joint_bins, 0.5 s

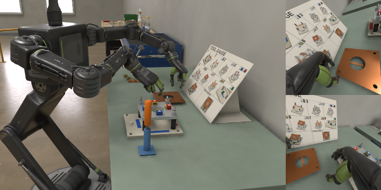R joints 77 11 -83 106 36 -89 114, 476 95 96, 10 40 -91, 97 -26 0, 57, tips 15 11 124, 24 82 125, 6 82 126, -10 40 66, -21 39 60. L joints 91 69 -102 94 95 -41 11, 532 326 56, -6 -20 -98, -97 26 0, 22, tips 15 -21 124, 16 -73 126, 6 -43 74, -9 -40 66, -22 -39 59. Torso joints 394. Base. Camera 822 -952 517, -33 87 -37, 93 36 2

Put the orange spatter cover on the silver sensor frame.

113 100 117 90 104 151 137 150 128 128 128 128 128 128 128 128 128 128 128 128 128 128 128 128 128 128 128 127 128 129 58 128 128 128 128 128 128 128 128 128 128 128 128 128 128 128 128 128 128 128
